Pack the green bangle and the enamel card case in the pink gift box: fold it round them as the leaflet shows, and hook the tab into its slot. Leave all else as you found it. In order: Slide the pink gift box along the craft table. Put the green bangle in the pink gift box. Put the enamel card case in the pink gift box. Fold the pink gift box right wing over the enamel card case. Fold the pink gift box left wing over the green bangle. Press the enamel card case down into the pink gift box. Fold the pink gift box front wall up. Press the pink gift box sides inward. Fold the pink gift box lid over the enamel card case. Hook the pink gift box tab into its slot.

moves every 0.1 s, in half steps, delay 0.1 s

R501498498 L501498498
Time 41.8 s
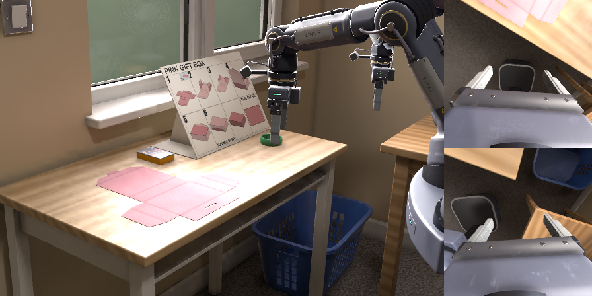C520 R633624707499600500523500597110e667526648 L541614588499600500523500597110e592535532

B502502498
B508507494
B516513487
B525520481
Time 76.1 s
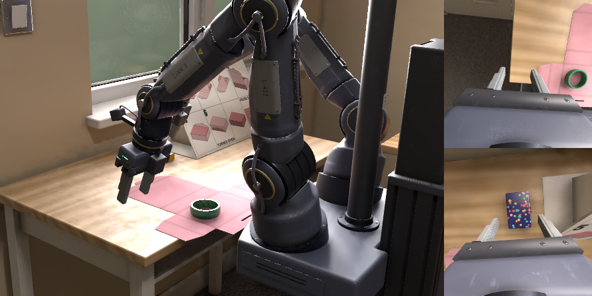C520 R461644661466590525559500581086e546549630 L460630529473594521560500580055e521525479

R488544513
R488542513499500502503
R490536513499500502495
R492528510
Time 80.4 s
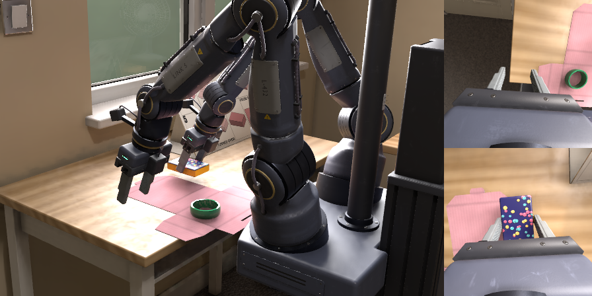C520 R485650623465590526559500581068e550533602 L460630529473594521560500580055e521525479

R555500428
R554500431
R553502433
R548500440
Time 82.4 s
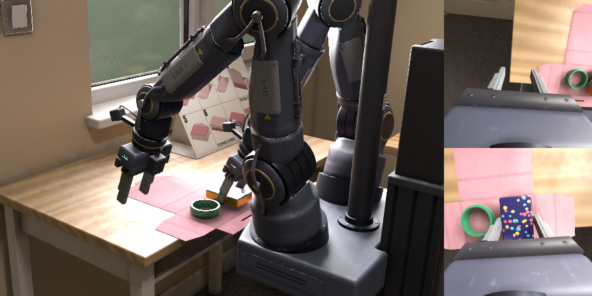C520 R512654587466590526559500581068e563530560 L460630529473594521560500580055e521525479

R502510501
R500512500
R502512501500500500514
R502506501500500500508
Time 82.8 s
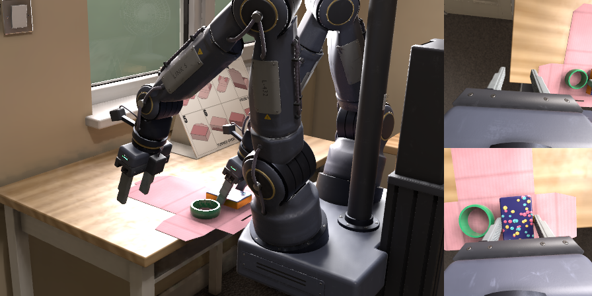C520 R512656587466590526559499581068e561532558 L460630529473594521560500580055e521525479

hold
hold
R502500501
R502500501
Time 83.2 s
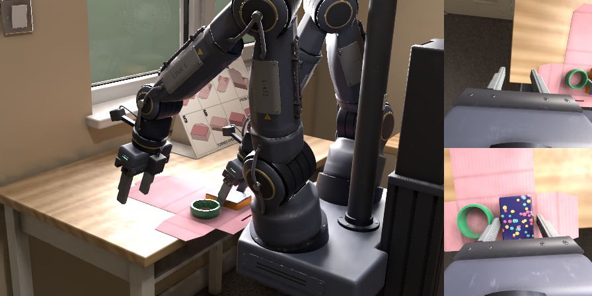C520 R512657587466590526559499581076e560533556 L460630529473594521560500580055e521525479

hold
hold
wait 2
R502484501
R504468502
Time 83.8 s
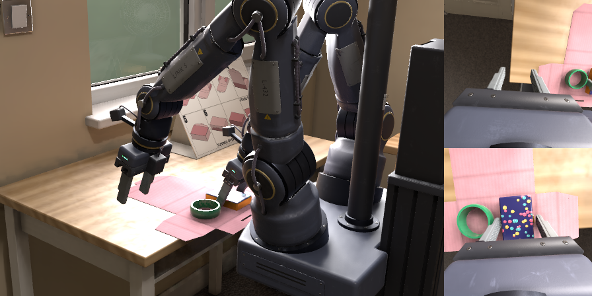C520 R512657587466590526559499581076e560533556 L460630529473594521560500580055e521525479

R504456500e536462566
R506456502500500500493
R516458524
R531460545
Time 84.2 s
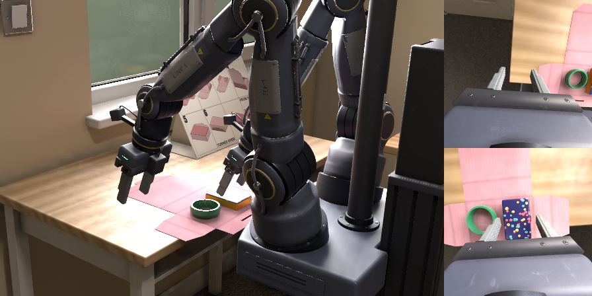C520 R512649588466590526559499581076e566526567 L460630529473594521560500580055e521525479

R541460558500500500504
R538464554500500500493
R526478537
R512492513
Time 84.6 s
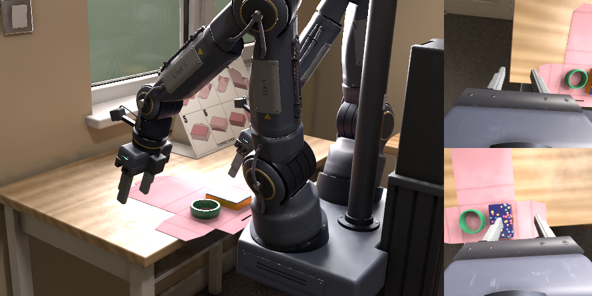C520 R519641599466590525559500581069e578521582 L460630529473594521560500580055e521525479

R502498501500502500504
hold
R502500501500500500493
hold
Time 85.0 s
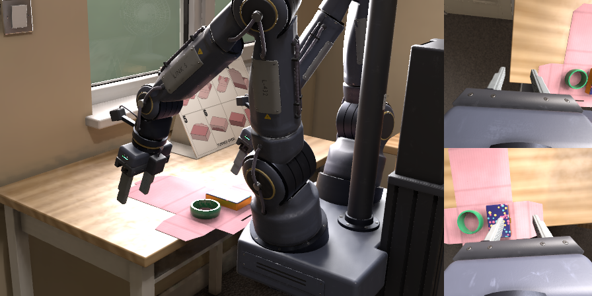C520 R520641599466591526560500580063e580520585 L460630529473594521560500580055e521525479

hold
R501498498
hold
R500498500499500502493
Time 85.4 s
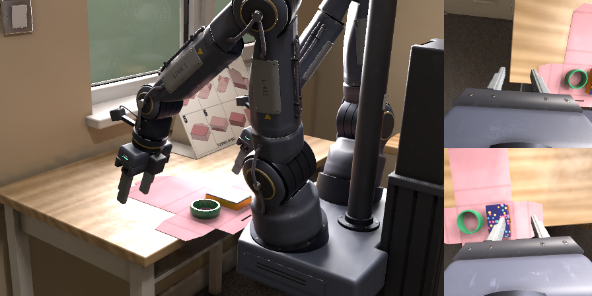C520 R520641599466591526559499580056e580520585 L460630529473594521560500580055e521525479

R502500501
R502500501500500500496
hold
hold
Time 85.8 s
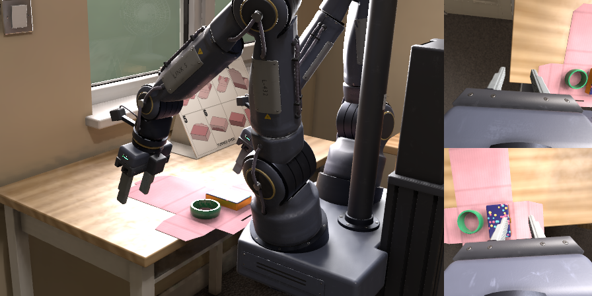C520 R520641599466590526559500580045e580520584 L460630529473594521560500580055e521525479

hold
B494501500
B483503500
B470505500
B458506500
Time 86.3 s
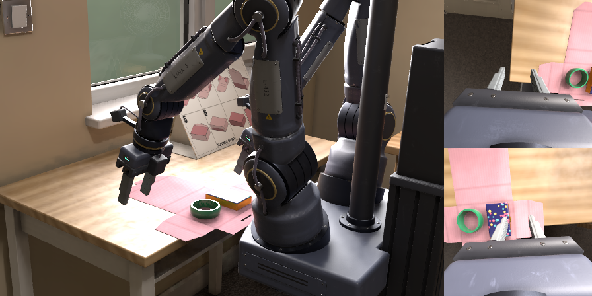C520 R521641598466591525560500580045e582520583 L461630527473594521560500580055e523525477

B448507500
B441509499
B436510499
B432510500
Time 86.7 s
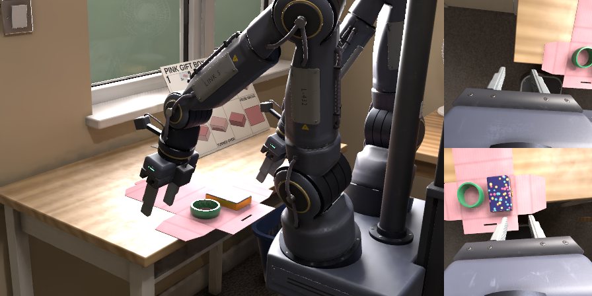C520 R536641583466590526559500580045e597520568 L476630513472594521560500580055e538525462

B431510500
B435510500
B440509500
B445508500
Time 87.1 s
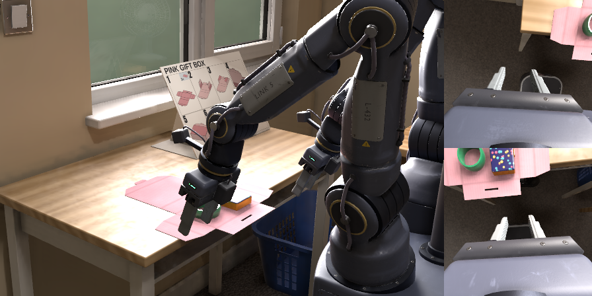C520 R556641563466590526560500580045e616520549 L495630493472594521560500580055e556525443

B456507500
L498500504500500500500 B467505499
B479503500
B491501500
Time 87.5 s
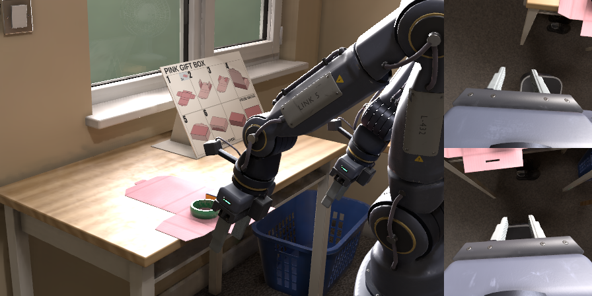C520 R569641549466590526560500580045e629520535 L509630479472594521560500580055e570525429

hold
hold
hold
hold
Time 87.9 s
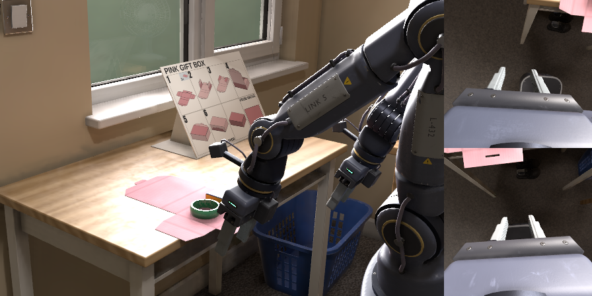C520 R571641548466590526560500580045e631520533 L510630478473594521560499580055e572525428

R498502506498504506503 L501502507506496500500
R493506512495506511500 L500506515511494500503
R491508516494508515500 L498510521515490500500
R491508516493510517494 L499510523518490499497
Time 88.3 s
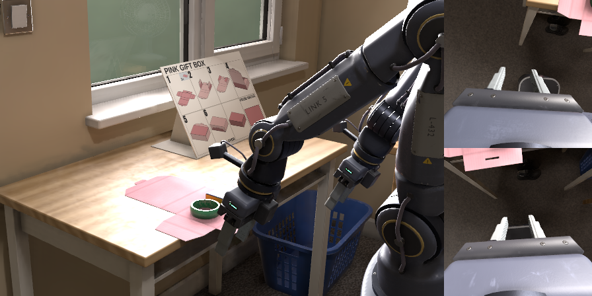C520 R570642549463590525561503579048e630521531 L510631479472593524558497581055e571525428

R491508516493510517500 L500510526520490499497
R491508518494510519500 L500510526522488500500
R489506521494512521504 L499512528522488500497
R486504523494512521500 L498512527522488500497
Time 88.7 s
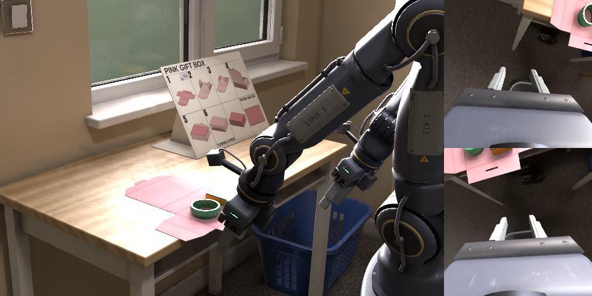C520 R568644553455586524566514574043e624525513 L510633484470589534551485584052e568525431

R488506519492510519500e447544444 L498510527520490499500
R491506516494508515500 L499508519515490500500
R495504513495506513500 L502506516513492499500
R495504511497506512500 L502504516513494501500
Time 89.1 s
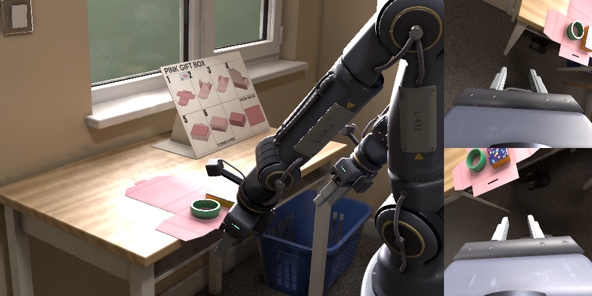C520 R565645556446581523568526568042e614534500 L509636489468584543545473585049e564524435

R495504511497506512503 L500506515513494501500
R495504511495506511500 L500506515513494501503
R495504513495506511500 L500506517513494501500e477508497
R495504513495506511500 L500504517513494499500
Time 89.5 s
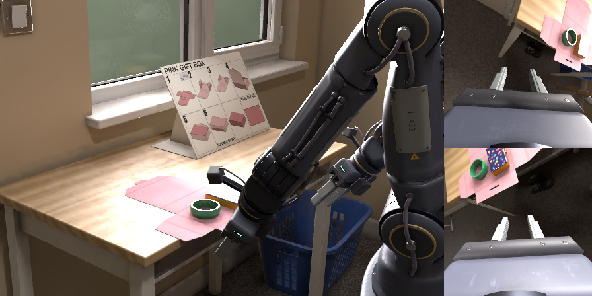C520 R563646559440577524569534564042e607539498 L509638492466580549541466585049e560525436

R497504514495506511503 L498506514513492499500
R495506517494510515494 L500506522517490500497
R490510524491514522500 L497510529523486501500
R486512529491516529493e418558521 L493514534528484501500
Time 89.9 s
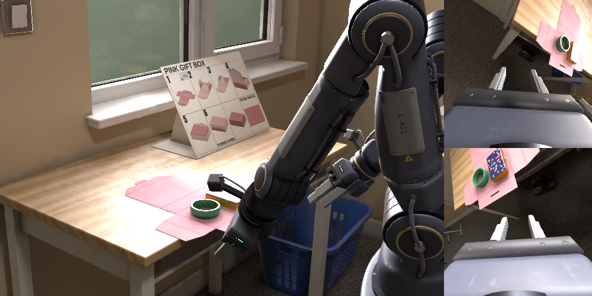C520 R562647562435572524569542559044e599543499 L508639496463575554536457583052e555527437

R485512533490516530500 L492518536530482499497
R485510533490516530500e421560541 L494518536532480500497
R486508535489516532500 L494516536532480500497
R486508535489518532500 L493516538535480499497e416552537
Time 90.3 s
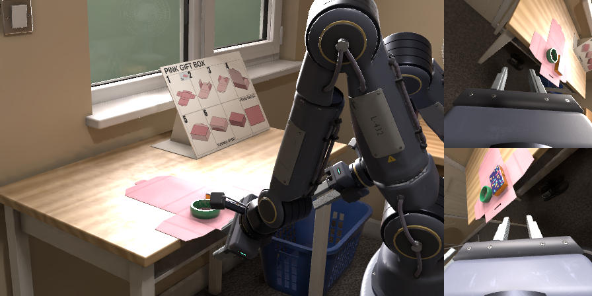C520 R558649568425560528565559548037e583554505 L507643503456563564526441576046e542531444

R486510535488518530500 L491514537535482499497
R484510534487516531497e451554556 L494516536535480499497
R486510535489516532500 L494514536532480500497
R486510535490518530506 L494516536532480500497
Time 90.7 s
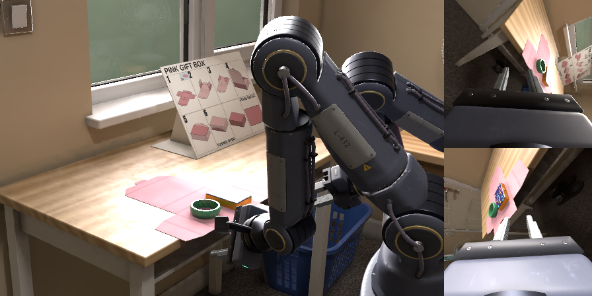C520 R555651575417545533555576535037e572565516 L505647510447547571515424563040e525543452

R488508534490518530500 L494516536532482500497
R489510532488516530500 L495518535532482500497
R489512532489514528500e479542547 L495516533530484501500
R489512532489516526500 L494514530530484501500
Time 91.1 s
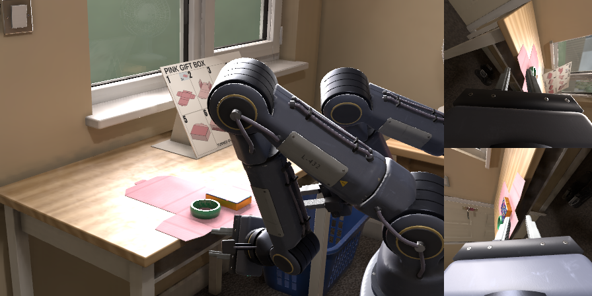C520 R552653582414530541541588522033e565575528 L503651517438532572507411546034e511560460

R491510529491516527500 L495512528529484499500
R493508527492514525497 L496512526527484498497
R493508527492512525507 L496512526526484500500e475582509
R492506525491512522500 L495512524523486501500e477584493
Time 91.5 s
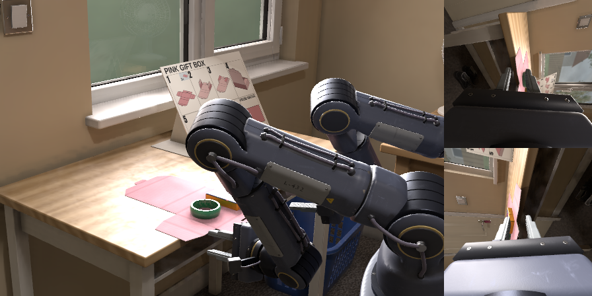C520 R549656588414517548526596512033e563582537 L502654524430518569502404527031e504577466

R493506523491512522500 L495512522523486501500e479586483
R494504521492512519500 L496508520522488500500e486580481
R495506522492510519500 L499510519520490499500e489578478
R494504519493510517500 L498508516517490500497e495570481
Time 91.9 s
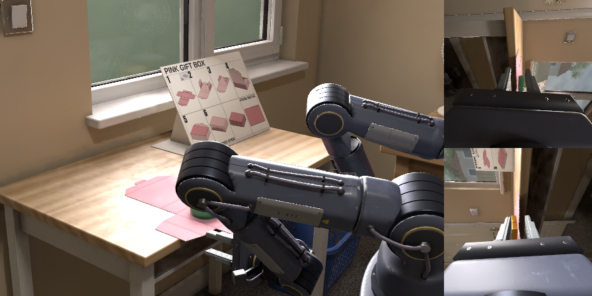C520 R547657593417507555512599505030e562586543 L500657528423507563500401512031e500594463

R497506518496508516500 L498508516517492500500e498564488
R497502512497506512503e497512518 L499502513513494501500
R500498506 Le501520498
R501498503
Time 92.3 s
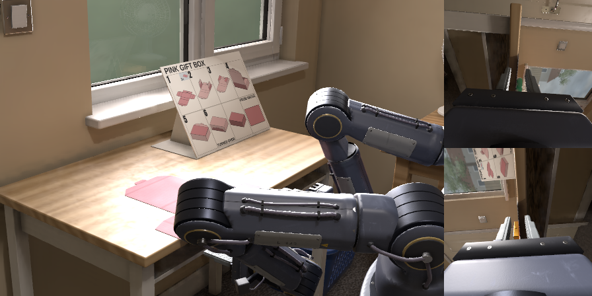C520 R546658597420500559501600501030e563588547 L499659531419500559500400500031e499607461

hold
R502498501500500500495 L502498501
hold
hold
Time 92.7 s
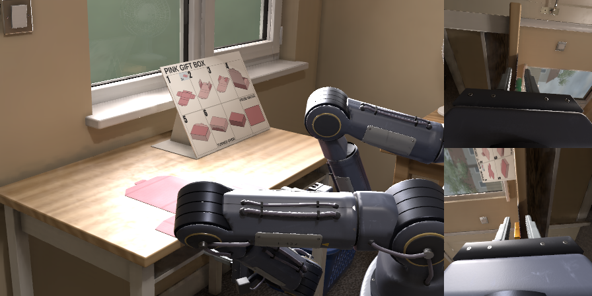C520 R546658597420500560500600501033e563588548 L499658532419500559500400500028e499608461

hold
R493498506 L493498506500500500503
R484500513500500500497 L485498511500500500497e500504489
R477498519 L477498519e501512477
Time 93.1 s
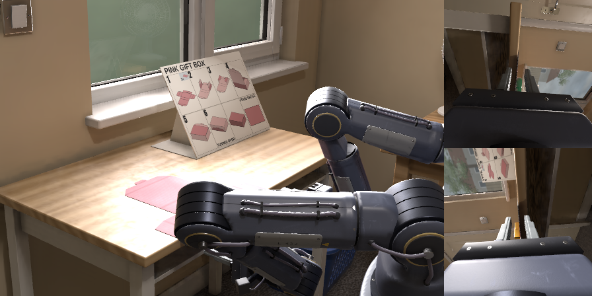C520 R546658598420500560501600501028e563588548 L499659532419500559500400500028e499608461

R472498521500500500497 L472498521e501518472
R471496523 L472496521502500501497
R471504523498500499497 L472502521500500500497
R475496518 L473496519500500500500
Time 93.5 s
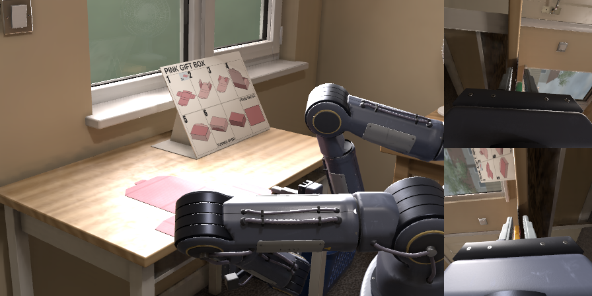C520 R540659602420500560501600501022e563587549 L493659536419500559500400499025e499610457

R479498513500500500497 L479498515500500500497
R488498508 L489498511
L498498504500500500497
L502498501500500500497
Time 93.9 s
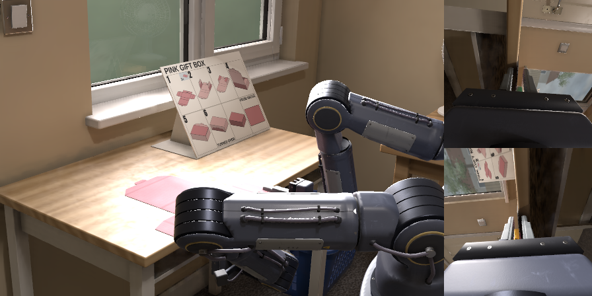C520 R535658605420500560501600500016e564585550 L488659539419499558500400499022e499608457

R503500499500500500497 L503498499500500500497
hold
R503498499499500502497
L503498499500500500497
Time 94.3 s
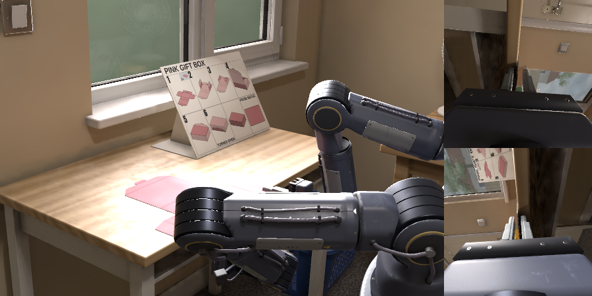C520 R535659605420500560501600500013e564585550 L489659540419500558500400499022e499608458

R502498501500500500497
hold
R502498501500500500497 L500498500
L500498500500500500497
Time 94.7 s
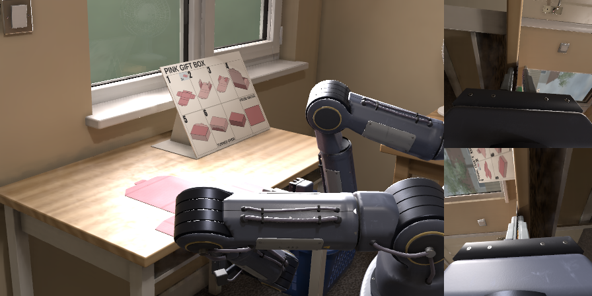C520 R535658605420500560501600500002e564585551 L489659539419500558500400499019e499608457

hold
L502498501500500500497
hold
L502498501500500500497
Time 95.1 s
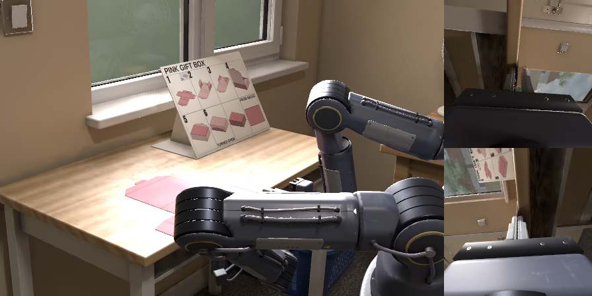C520 R535658605420500560500600500001e564585551 L488658539419500558500400499013e499608457

hold
L503498499500500500497
hold
L503498499499500502497
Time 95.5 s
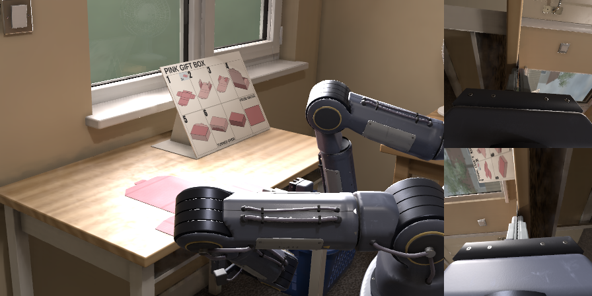C520 R535658605420500560500600500001e564585551 L488658540419500558499400499004e499608457

hold
hold
L502498501500500500515
hold
hold
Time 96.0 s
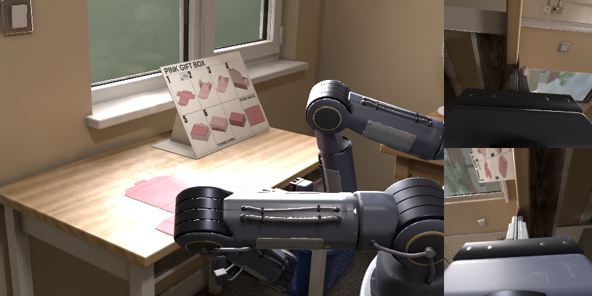C520 R535658605420500560500600500001e564585551 L488658539419500558500400500001e499608458

hold
hold
hold
L503498497
L516498487
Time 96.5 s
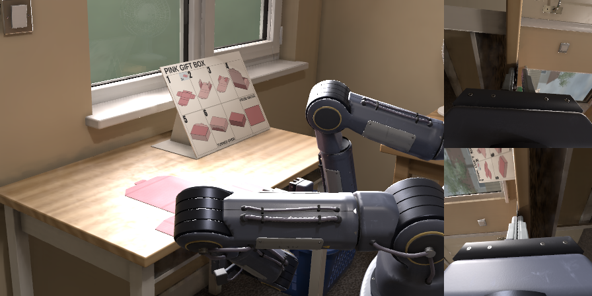C520 R535658605420500560500600500001e564585551 L489658540419500558500400500016e499608458

L529498475
L536500469
L534498464502500501505
L520488456
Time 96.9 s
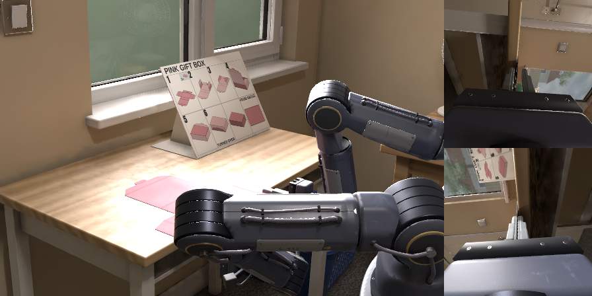C520 R535658605420500560500600500001e564585551 L494658535419500559500400500016e499609456

L507474445500500500504
L498460430
L495456422e510440427
L492456425
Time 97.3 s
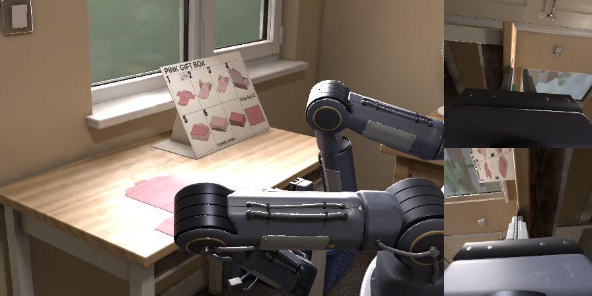C520 R535658605420500560500600500001e564585551 L495653522419500559500400500020e499603449

L493462439
L497476464
L502490486500500500505
hold
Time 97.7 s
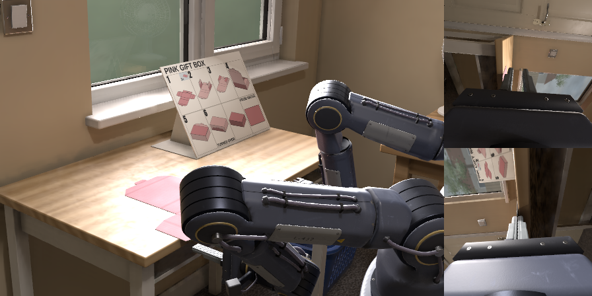C520 R535658605420500560500600500001e564585551 L494647512419500559500400500020e503592437

L502498501
hold
L502498501500500500505
L502498501500500500497
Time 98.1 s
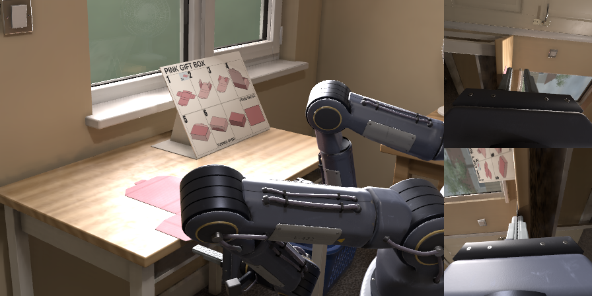C520 R535658605420500560500600500001e564585551 L494647512419500559499400500025e503592436

hold
hold
L504498502
L507494509502506501500
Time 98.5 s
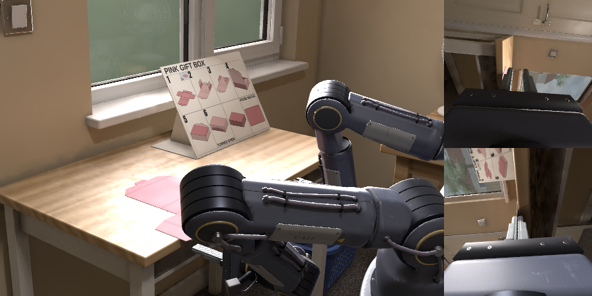C520 R535658605420500560500600500001e564585551 L494647512419500559499400500022e503592436

L516486524507514499500
L526480541510526496500
L542474556514536493500e505466515
L559470567515548491500
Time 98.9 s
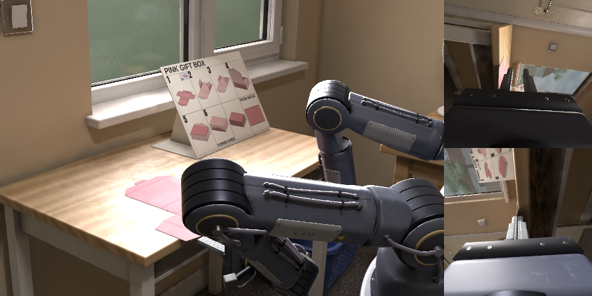C520 R535658605420500560500600500001e564585551 L497644518427498569497400494022e503590437

L576470572512556487500e510444523
L595472573504566484500
L611480567497570481500e521426528
R503500499 L624494551486572481500
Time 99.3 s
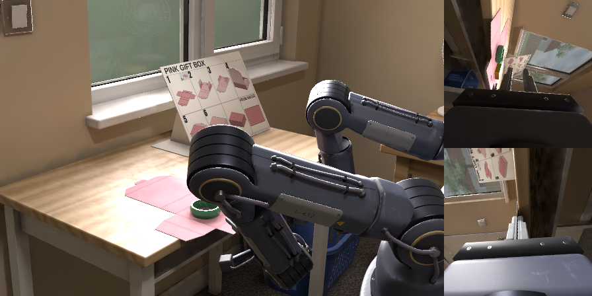C520 R535658605420500560500600500001e564585551 L513639532460499592484402492022e505579442

L630510531473572481500e536418528
L624528507458570485500
L607544481445562491500
L580556457435550500500
